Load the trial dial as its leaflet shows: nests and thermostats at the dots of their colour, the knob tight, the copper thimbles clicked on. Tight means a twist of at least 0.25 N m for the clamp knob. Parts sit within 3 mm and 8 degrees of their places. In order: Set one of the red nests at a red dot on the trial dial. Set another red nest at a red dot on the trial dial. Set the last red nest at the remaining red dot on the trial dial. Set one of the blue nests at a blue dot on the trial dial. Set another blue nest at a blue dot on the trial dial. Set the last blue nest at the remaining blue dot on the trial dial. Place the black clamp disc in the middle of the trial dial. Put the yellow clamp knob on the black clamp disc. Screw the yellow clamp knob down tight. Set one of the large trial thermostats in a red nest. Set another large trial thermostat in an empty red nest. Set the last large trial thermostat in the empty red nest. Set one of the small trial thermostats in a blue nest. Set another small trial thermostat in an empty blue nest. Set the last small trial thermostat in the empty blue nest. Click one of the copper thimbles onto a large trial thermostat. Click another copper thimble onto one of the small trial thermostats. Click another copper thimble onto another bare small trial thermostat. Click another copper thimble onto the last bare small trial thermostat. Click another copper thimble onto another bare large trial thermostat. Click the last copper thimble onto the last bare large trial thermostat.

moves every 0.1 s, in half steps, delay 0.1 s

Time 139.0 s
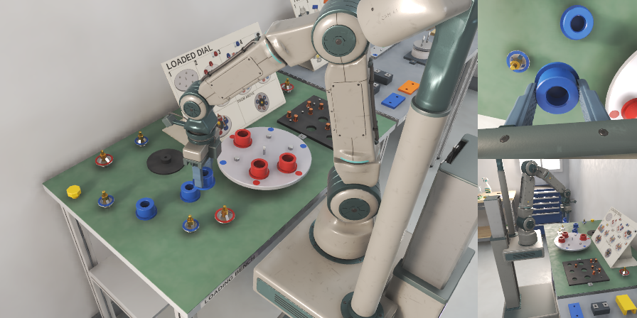C541 R485693460499600500536500593047e552583431

R605488593
R605494593
R605498593
R605502593500500500500
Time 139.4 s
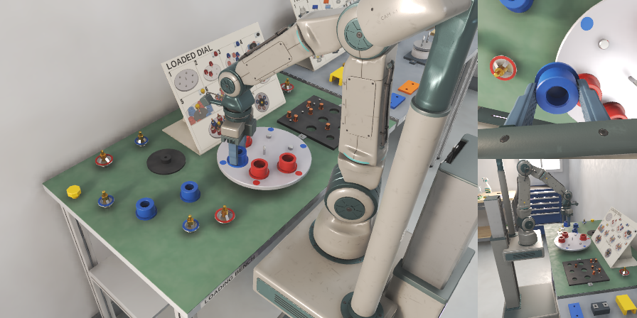C541 R507691478500600500536500593047e562582431

R605508595
R605516595
R602522591
R594530583
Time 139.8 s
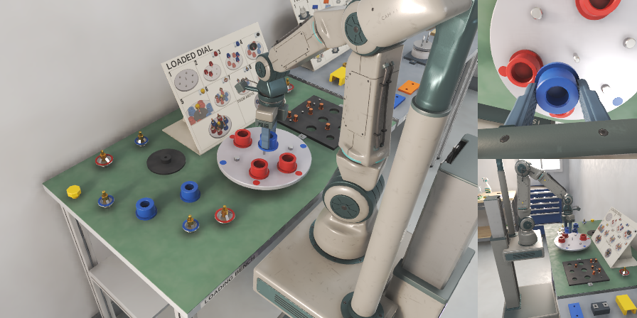C541 R528694497499600499536501593047e561583435

R580538571
R555542548
R531538529
R514522513
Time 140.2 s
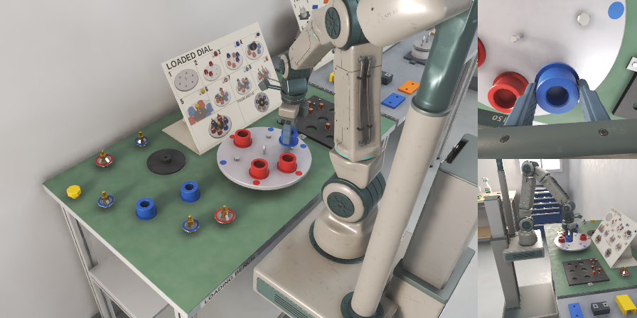C541 R541702508500600500536500593047e554585444

R505508504
hold
hold
hold
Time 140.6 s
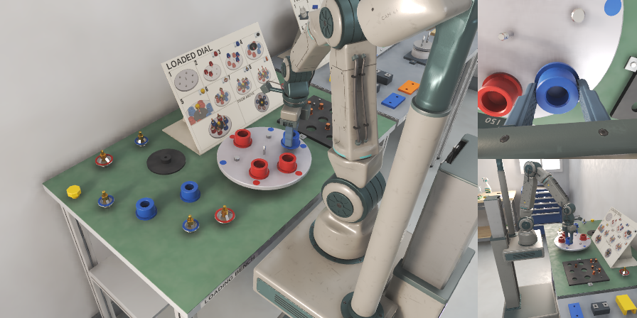C541 R541703508500600500536500593047e554585445

hold
R500500500
R502504501
R503508499
R503510499
R500510500e487504505
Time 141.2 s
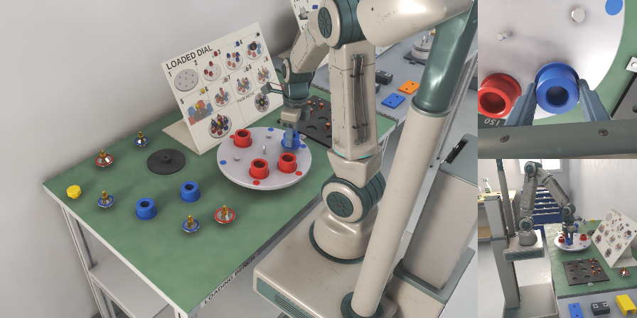C541 R542705508500600500536500593047e553585445

R500510500
R500510500
R502510501
R500510500
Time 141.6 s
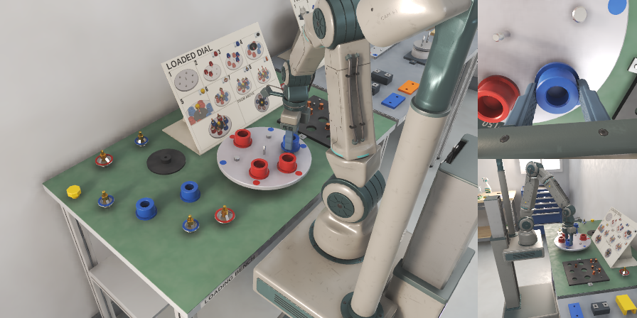C541 R542707508500600500536500593047e551586447

R498512499
R500508500
hold
hold
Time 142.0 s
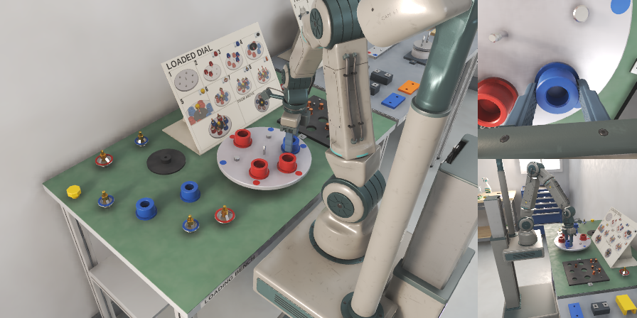C541 R542708508500600500536500593047e550586448

R500500500
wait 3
R500500500500500500510
R500502500
hold
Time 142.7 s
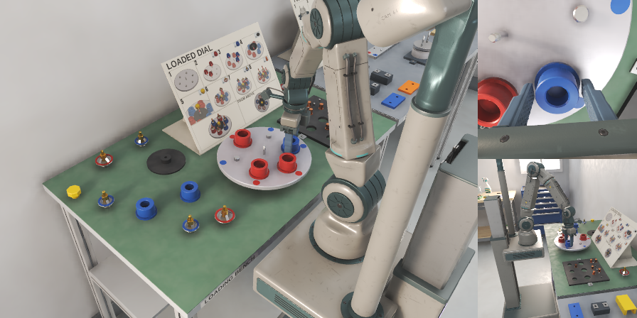C541 R542709508500600500536500593057e550586448

hold
hold
hold
R500478500
R496454498500500500511
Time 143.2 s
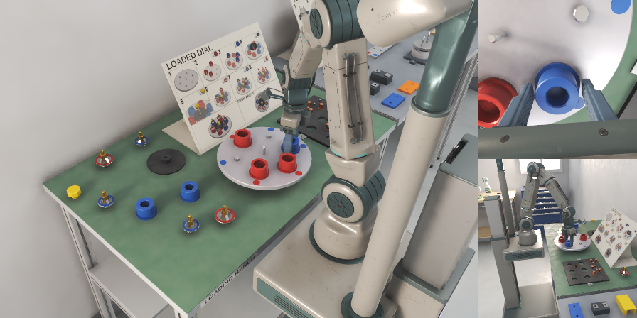C541 R542708508500600500536500593057e551586447

R480426491
R459416480
R428430464
R404454451
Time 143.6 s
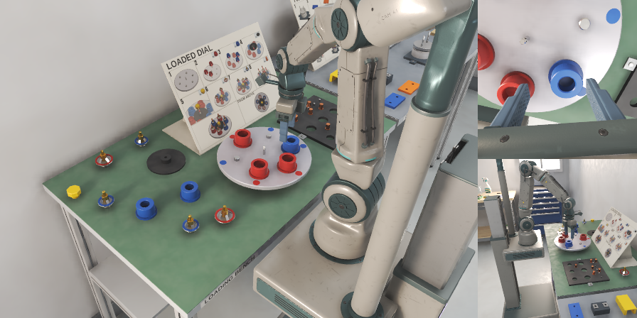C541 R534692504500600501536500593068e560583437

R387482443
R384500442
R384516440
R384524440
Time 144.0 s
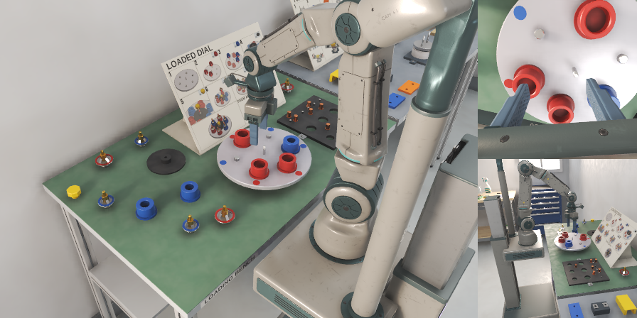C541 R510691492500600500536500593068e556583435

R386532441
R385538443
R387544443
R391546445
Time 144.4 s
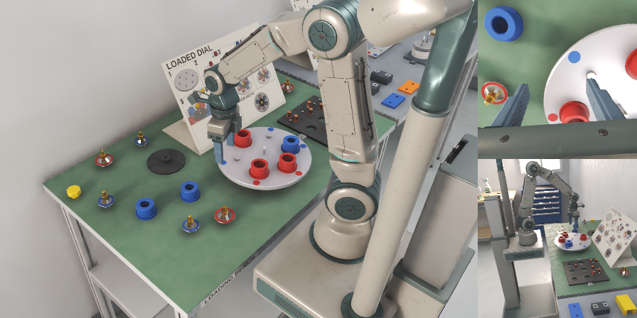C541 R487698480501600500536500593068e541586437

R404546451
R417544456
R440538471
R462530481
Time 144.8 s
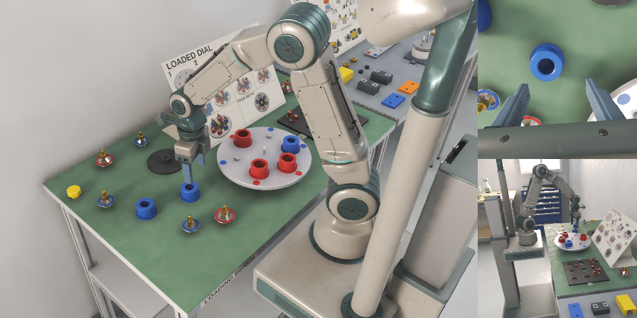C541 R469707471501600500536500593068e527592437

R484516493
hold
hold
hold
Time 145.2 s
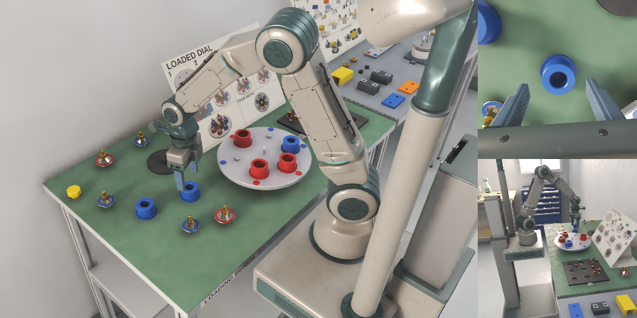C541 R467709470500600500536500593068e525593437

hold
R502528501
R504554502e466518502
R502560501e462522503
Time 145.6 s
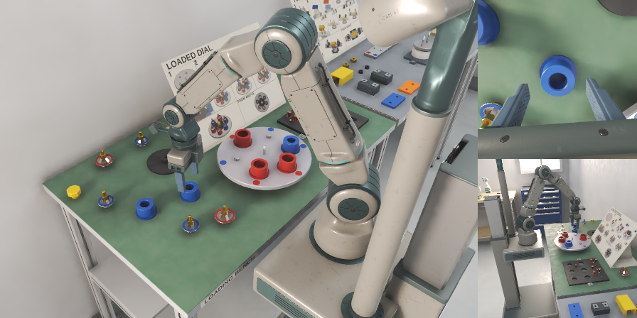C541 R468715471500600499536501593068e521595438

R500546500502500501489e472518505
R502524501
R502510501
hold
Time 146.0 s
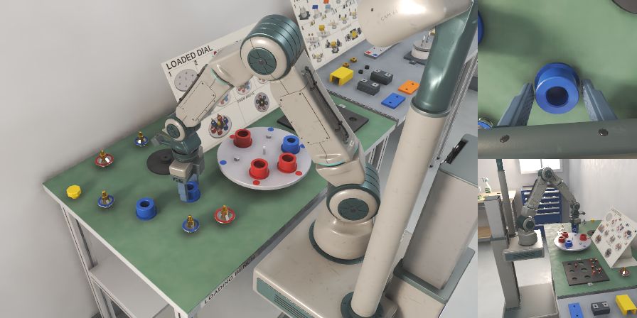C541 R468721471500600500536500593057e518597439

R501500498500500500480
hold
hold
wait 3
R505472504
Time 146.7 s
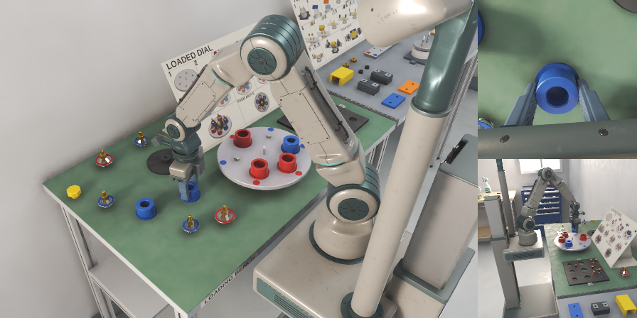C541 R468721470500600500536500593047e518597439

R513442510
R541422531
R569422552
R592436569
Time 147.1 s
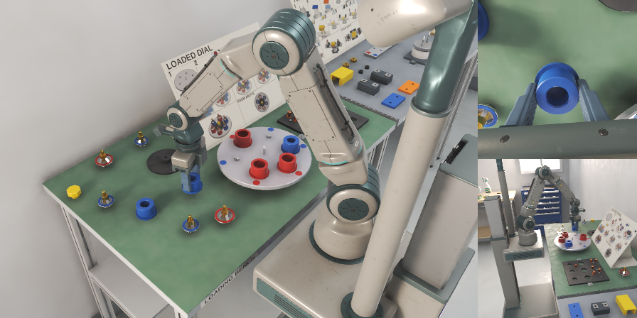C541 R473710474499600500536500593047e530591438

R602454576
R601476573
R591490567499500497500
R568504550
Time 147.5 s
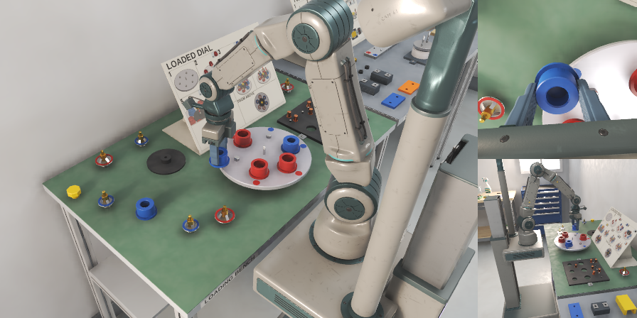C541 R493701489499600500536500593047e542587441

R543512532
R520512513
hold
R500500500
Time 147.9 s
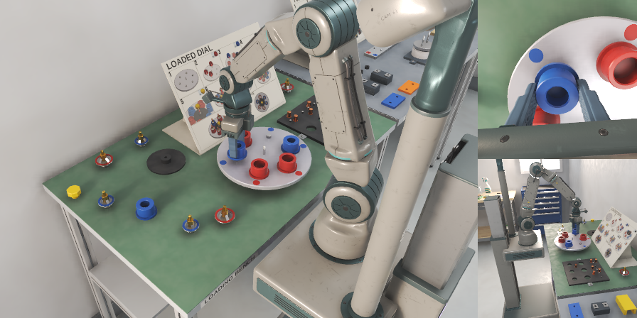C541 R501703495500600500536500593047e542587442

hold
hold
R498502499
R497506501
R496510500
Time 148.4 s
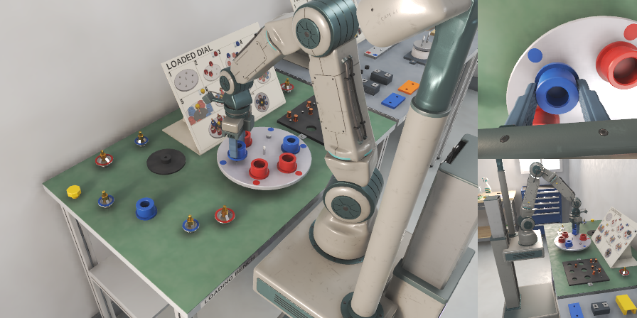C541 R501704495500600500536500593047e541587443

R497510501
R498510499
R500510500
R500510500
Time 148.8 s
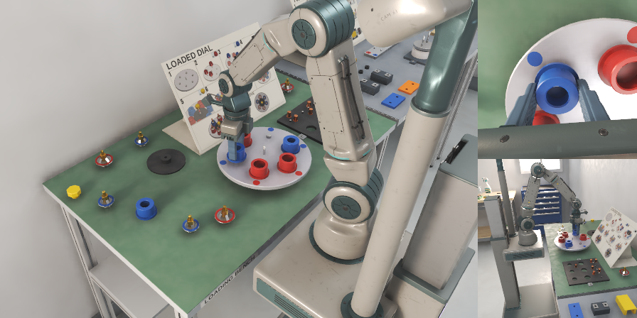C541 R501706495500600500536500593047e540588444

R500508500
R500510500
R500508500
R499506502
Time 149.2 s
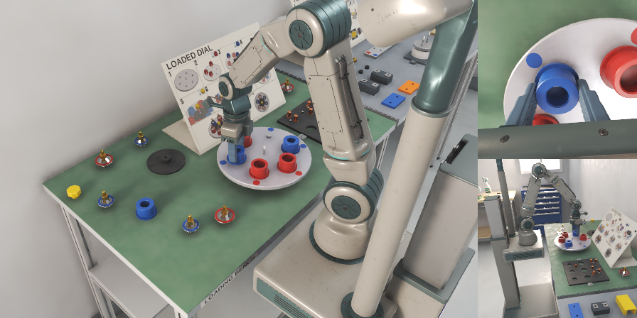C541 R501708495501600500536500593047e539588444

hold
hold
R500500500
hold
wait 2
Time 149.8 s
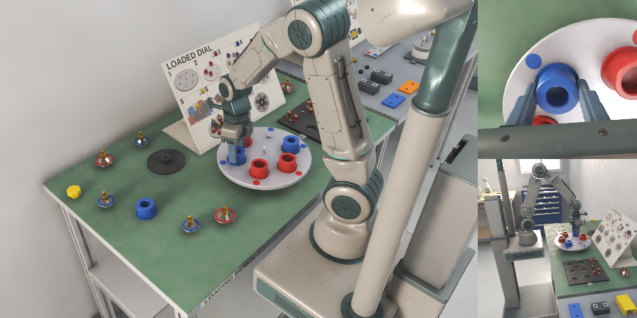C541 R501708495500600500536500593047e539588444

R500500500500500500510
hold
R499502502
hold
hold
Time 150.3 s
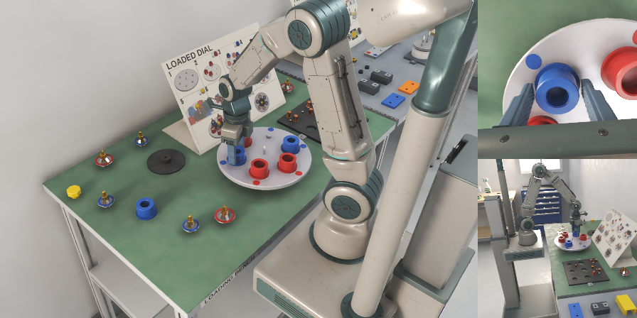C541 R501709495500600500536500593057e538589445

hold
R501476498
R497450497500500500511
R480422487
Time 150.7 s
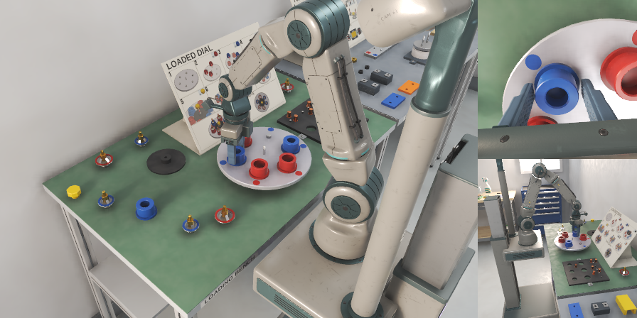C541 R501706495500600500536500593058e541587443

R458412472
R425430452
R402460435
R389492425
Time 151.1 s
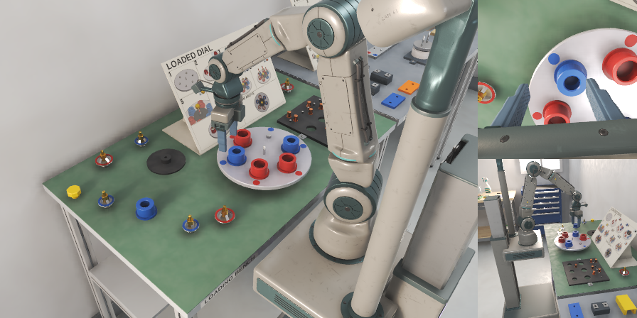C541 R490691488500600500536500593068e544586437

R387512424
R389526425
R389536425
R393544426
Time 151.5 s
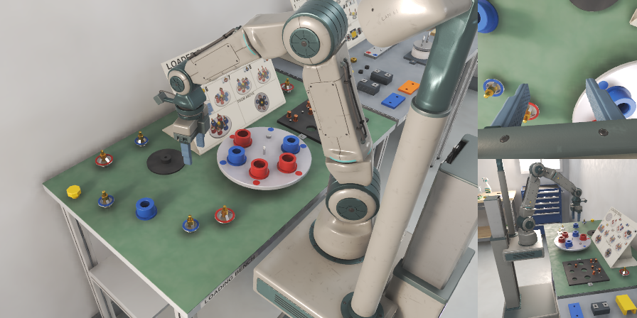C541 R467693473501600500536500593068e530590436

R396550430
R404552435501500503500
R418550444
R442542459
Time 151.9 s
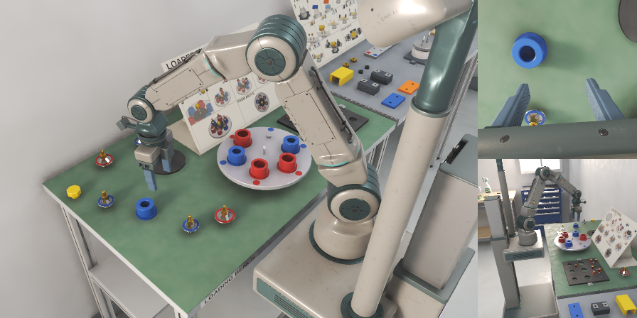C541 R446703458500600500536500593068e514598434

R465532476e463526486
R484518491e480514491
R495506498
hold
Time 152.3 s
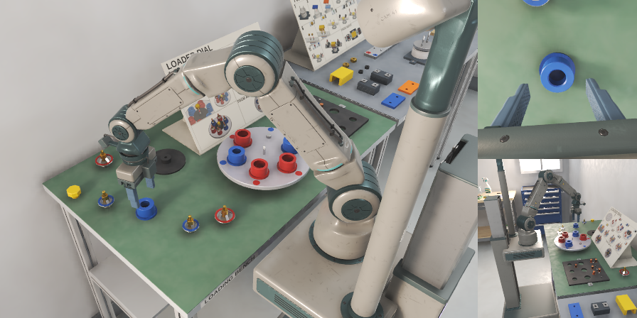C541 R439709454500600500536500593068e509602432

hold
R502528501
R504556502
R504564502
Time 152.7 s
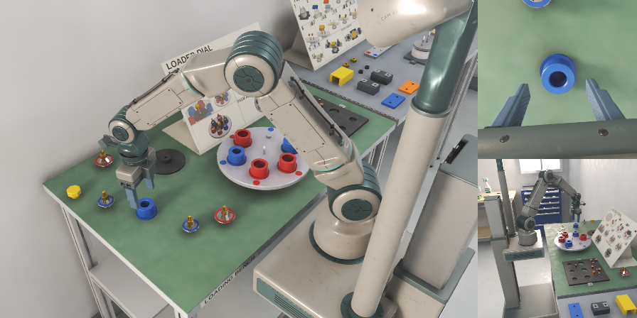C541 R439713454500600500536500593068e507604432

R502546501500500500489
R500524500
hold
hold
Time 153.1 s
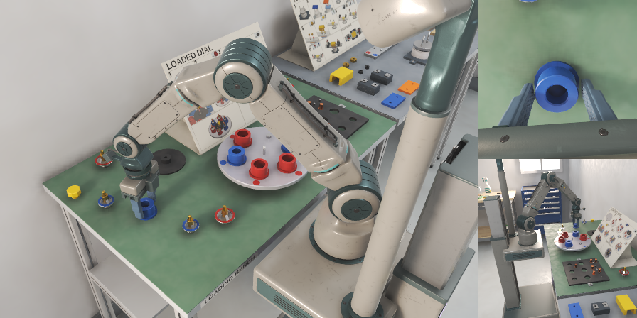C541 R439721454500600500536500593057e504606433

R502498501500500500480
hold
hold
hold
hold
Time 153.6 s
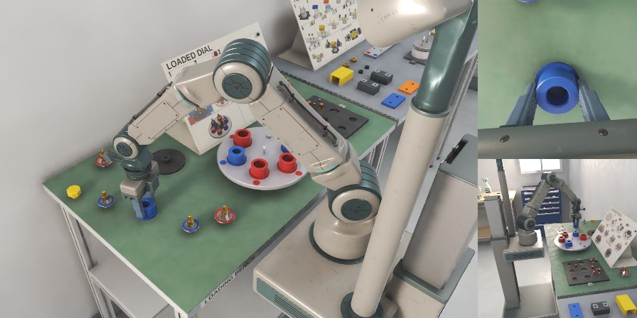C541 R440721454500600500536500593046e504606433

hold
R507474505
R520446515
R547428538
R574428559
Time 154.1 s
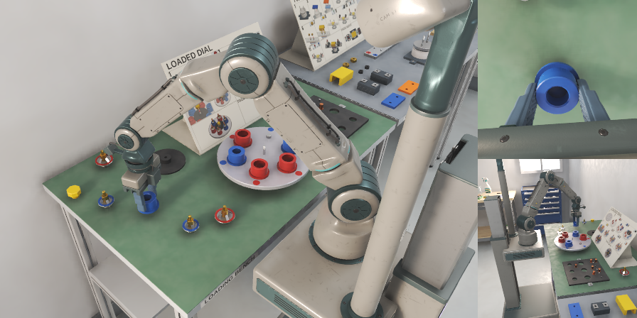C541 R444712458500600500536500593046e511601434

R593436576
R602444580
R603454583
R605460584
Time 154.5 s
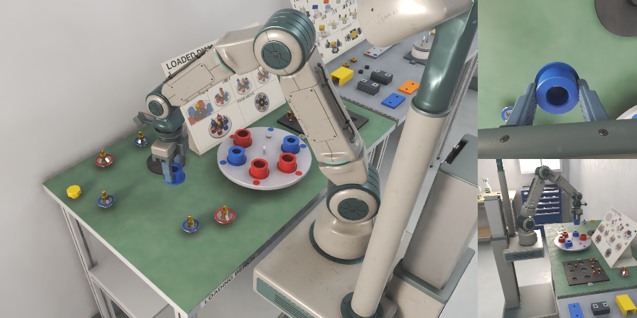C541 R464701474500600500536500593046e527592438

R605466584
R607470585
R606474586
R606478586
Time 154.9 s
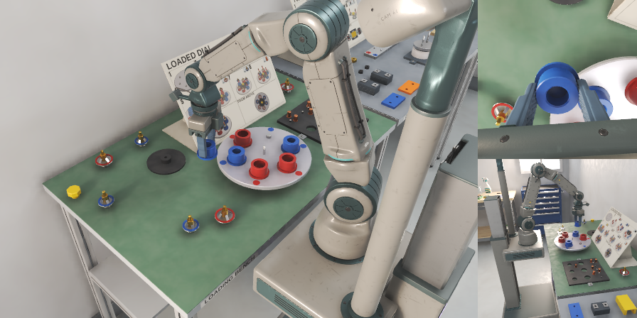C541 R486694491500600500536500593046e540587441

R609484585
R608490587500500500500
R608500587
R604510586
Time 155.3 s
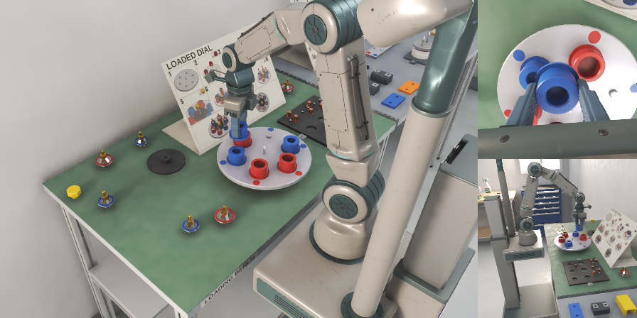C541 R508692509500600500536500593046e547586445

R593526576
R579540564e483516543
R552546541
R524542519
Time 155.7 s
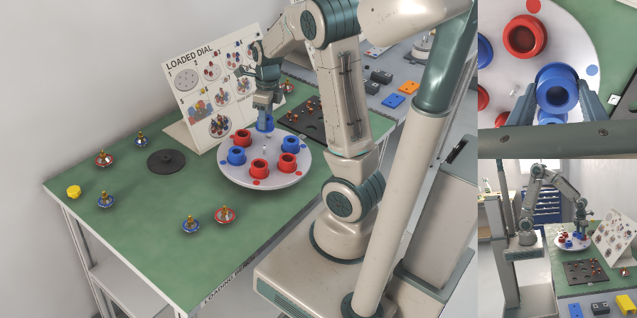C541 R525700522500600500536500593046e545589453

R507524505
hold
hold
hold
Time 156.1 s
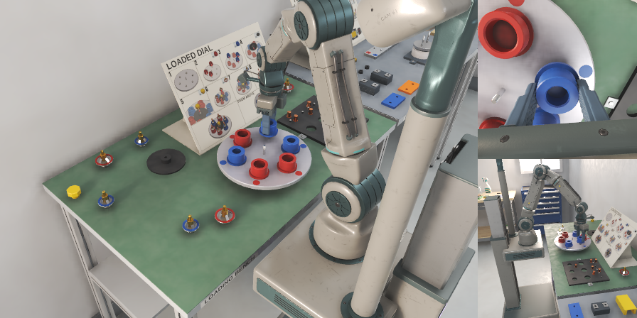C541 R526703522500600501536499593046e543590455

R500500500
R501504498
R501508498
R500510500
R500510500
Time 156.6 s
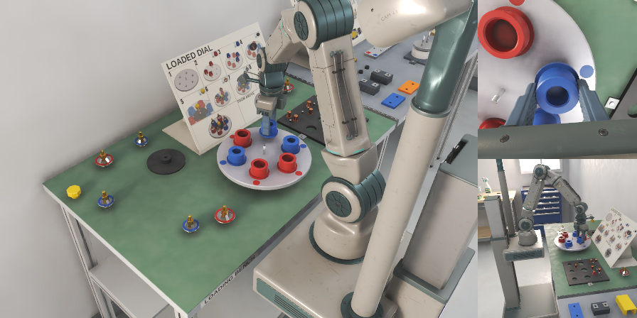C541 R526704522500600501536499593046e543590456

R500510500
R500510500
R500510500
R500510500
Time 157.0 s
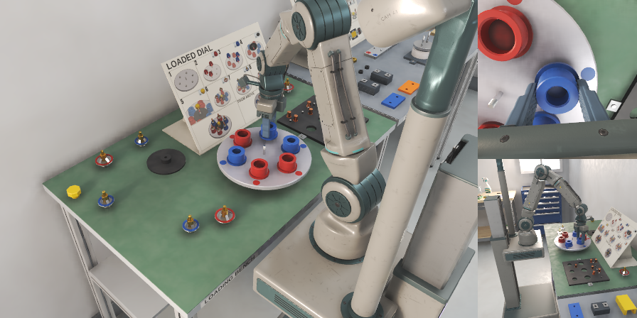C541 R526706522500600500536500593047e542591457

R498512499
R500510500
R500506500
hold
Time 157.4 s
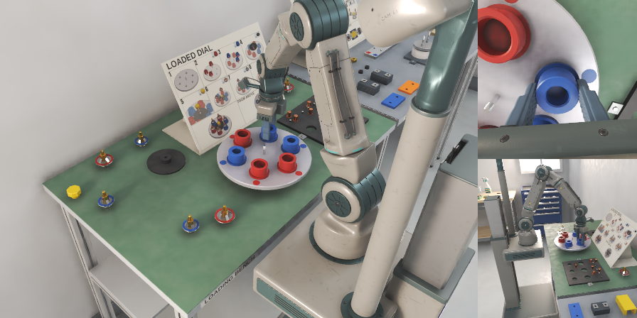C541 R526708522500600501536499593047e541591458

hold
R500500500
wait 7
R500500500500500500510
hold
R498502499
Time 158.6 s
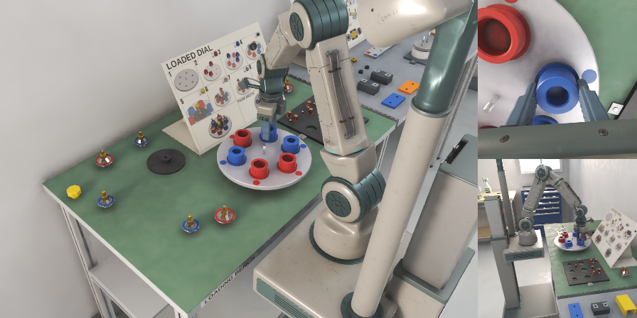C541 R526708522500600501536499593056e542591458

hold
hold
hold
R502476501
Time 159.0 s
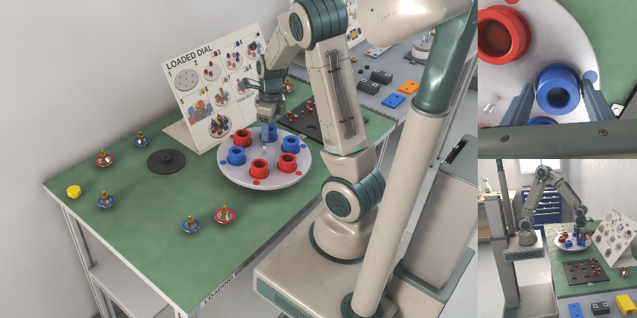C541 R526709522500600501536499593056e541591458

R497452497498500499496
R481426483
R459418464
R431434443
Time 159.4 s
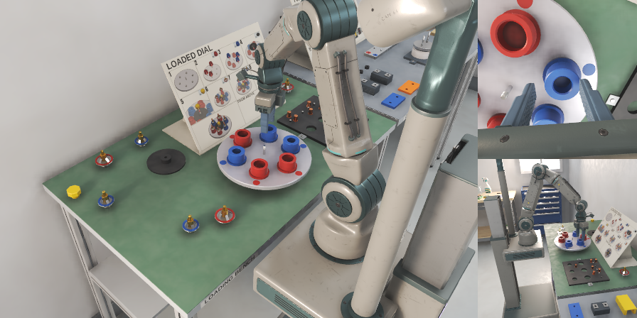C541 R522696519500600500536500593052e546588450

R407460433
R389490433500500500500
R381506443
R378522455
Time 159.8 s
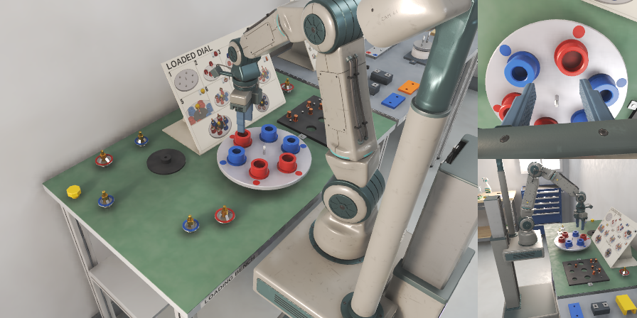C541 R501691506500600500536499593052e544587444

R375532466
R372540478
R373544490
R375548501
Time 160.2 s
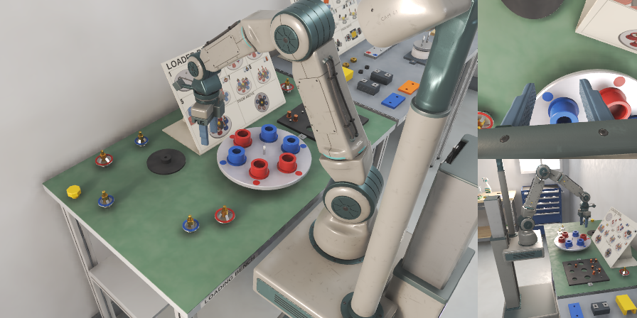C541 R475699501501600500536500593052e527594448

R379550512
R391550519
R406548524
R433540523
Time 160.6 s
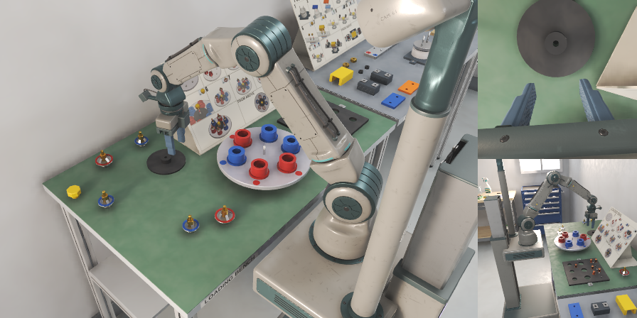C541 R452709504501600499536500593052e510607454

R459530519
R482516512e481518503
hold
hold
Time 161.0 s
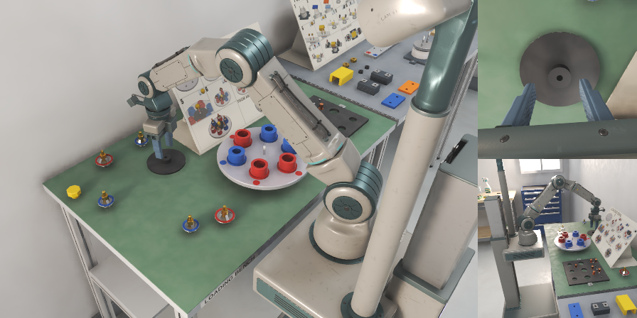C541 R446713506500600500536500593052e505612456

hold
hold
hold
R500522504
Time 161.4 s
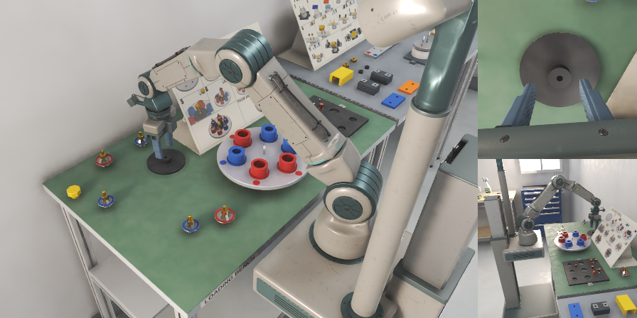C541 R447713506500600500536500593052e505612456

R501542507
R502548505
R502536501500500500489
R500520500
